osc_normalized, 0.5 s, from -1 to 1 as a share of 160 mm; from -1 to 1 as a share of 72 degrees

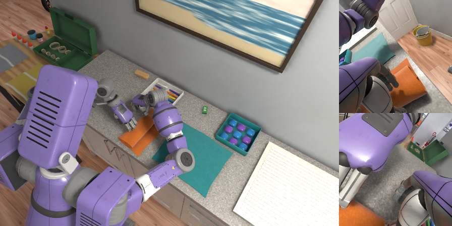R 529 7 67, 1 5 -100, 21 98 5, 42, tips 15 20 124, 21 77 125, 4 78 125, -12 78 122. L 422 30 69, 1 5 -100, 21 98 5, 43, tips 15 -19 124, 21 -77 125, 4 -78 125, -12 -78 122. Base. Camera -26 -421 1013, 53 25 -81, 43 -90 1

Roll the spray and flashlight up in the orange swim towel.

[-0.056, -0.252, -0.056, 0.056, -0.013, -0.001, 0.03, -0.009, -0.101, 0.016, 0.000, 0.041, 0.003, 0.000, 0.014, 0.006, 0.000, 0.000, 0.000, -0.056, -0.252, -0.058, 0.050, -0.014, -0.003, 0.05, -0.006, 0.096, 0.019, 0.000, -0.038, 0.012, 0.000, -0.016, 0.006, 0.000, 0.000, 0.000, 0.000, 0.000, 0.000]
